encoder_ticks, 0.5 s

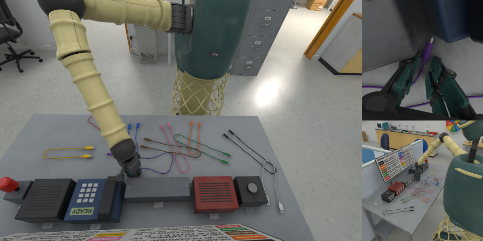R joints 117 41 21 99 -68 -40 69, 721 -400 841, 0 0 -100, -57 -82 0, 23. Torso joints 734. Base. Camera 1024 -234 1593, -64 7 -77, 3 100 6
3380,2514,2285,3171,1270,1595,2834,23,734,0,0,2048

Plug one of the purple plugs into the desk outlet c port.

3375,2516,2289,3172,1260,1597,2842,13,734,0,0,2048
